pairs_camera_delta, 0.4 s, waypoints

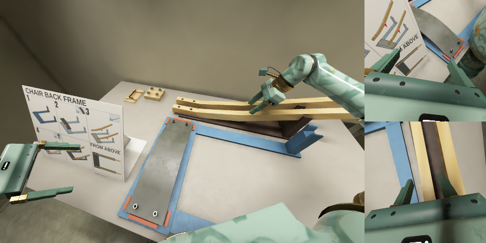R 318 -67 554, -39 52 76, 28 -72 64, 56. L -312 127 341, 74 17 66, 30 78 -54, 110. Base. Head -14 49. Camera 512, 0 -66 -75

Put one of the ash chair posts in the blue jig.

R: position x=-7 y=+41 z=+47 rotation rx=+0.5 ry=+0.0 rz=+0.1 | L: position x=+0 y=+0 z=+0 | base forward=+0 left=+0 turn_left=+0.0 | head pan=-0.1 tilt=+0.0
